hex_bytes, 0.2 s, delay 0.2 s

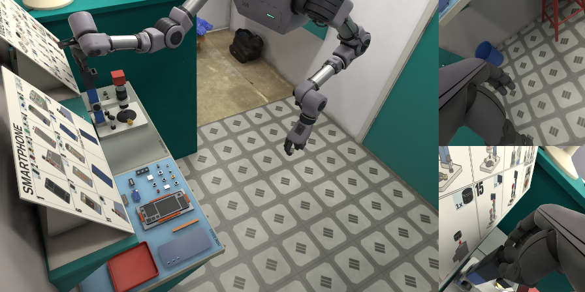R -483 681 1024, 0 100 -1, -60 1 80, 23, tips 15 28 124, 22 66 126, 5 65 126, -12 42 56, -28 39 52. L 378 958 910, 31 94 16, 73 -34 60, 79, tips 15 0 124, 25 -93 125, 5 -94 126, -11 -40 66, -27 -38 59. Base. Camera 1857, 4 73 68, 100 -5 0

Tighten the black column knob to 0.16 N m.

7FB8038007E67F330AA368047C780680F8587F580084C8038017F48408037F48268008008008008008002DF800800800800800800800800800800800800800800800800800800
